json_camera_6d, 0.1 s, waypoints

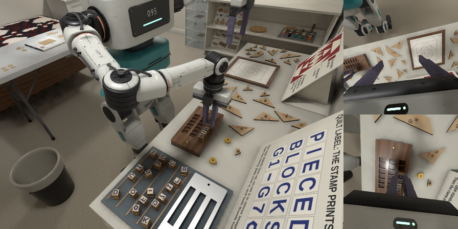R 148 34 770, 5 74 67, 84 33 -43, 18. L 298 -360 896, 4 74 67, 63 -54 56, 128. Base. Camera 1387, -4 -74 -67
{"right": {"position": [0.148, 0.034, 0.770], "rotation": [0.539, -0.583, 0.608, 0.841, 0.332, -0.427], "gripper": 0.018}, "left": {"position": [0.298, -0.360, 0.896], "rotation": [-0.774, -0.401, 0.490, 0.632, -0.540, 0.556], "gripper": 0.128}, "base": [0.000, 0.000, 0.000]}

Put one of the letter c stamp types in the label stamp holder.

{"right": {"position": [0.146, 0.042, 0.777], "rotation": [0.541, -0.582, 0.607, 0.840, 0.338, -0.424], "gripper": 0.012}, "left": {"position": [0.299, -0.359, 0.895], "rotation": [-0.774, -0.403, 0.488, 0.632, -0.540, 0.556], "gripper": 0.128}, "base": [-0.001, 0.000, 0.000]}
